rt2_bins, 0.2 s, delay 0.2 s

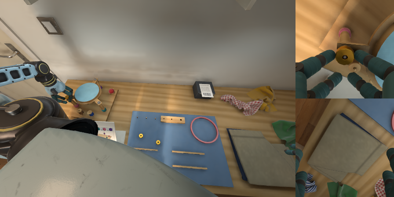R 378 -439 283, 0 0 -100, 50 87 0, 112, tips 19 -66 131, 19 66 131, -19 66 131, -19 -66 131. L 196 631 142, -5 -7 -100, 81 -59 0, 25, tips 19 20 131, 19 -21 131, -19 -11 131, -19 12 131. Base. Head 29 57. Camera 113 34 709, 47 26 -84, 48 -88 0

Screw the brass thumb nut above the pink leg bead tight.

0 128 128 128 128 128 128 0 128 128 128 128 128 128 128 128 128 128 128 128 126 132 128 128 127 72 200 128 128 128 128 128 128 128 130 128 128 126 128 128 128 128 128 128
